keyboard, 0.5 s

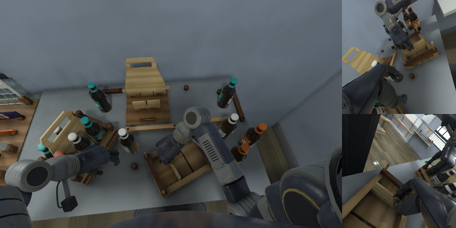R -6 666 175, -1 100 -2, -84 -2 -55, 0, tips 16 38 124, 24 53 125, 7 52 125, -10 43 55, -22 42 50. L -223 603 131, 0 100 -1, -75 0 -66, 41, tips 15 -19 124, 24 -75 125, 6 -74 125, -10 -40 66, -21 -39 59. Base. Head -6 60. Camera 735, 0 87 50, 100 0 0

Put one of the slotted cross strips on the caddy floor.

R> f2 s1
